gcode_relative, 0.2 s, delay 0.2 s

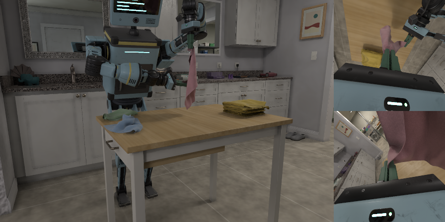R 461 183 929, 11 97 -20, 85 -20 -48, 2. L 569 153 1137, 0 0 -100, -100 -1 0, 3. Base. Camera 1614 -535 1017, -87 45 -18, 46 89 -1

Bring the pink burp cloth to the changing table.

T1 G91 G1 X-11.1 Y-0.4 Z4.3 A-3.4 B4.9 C-2.9 S0.0
T2 G91 G1 X4.8 Y4.7 Z-11.4 A0.0 B0.0 C0.0 S4.4
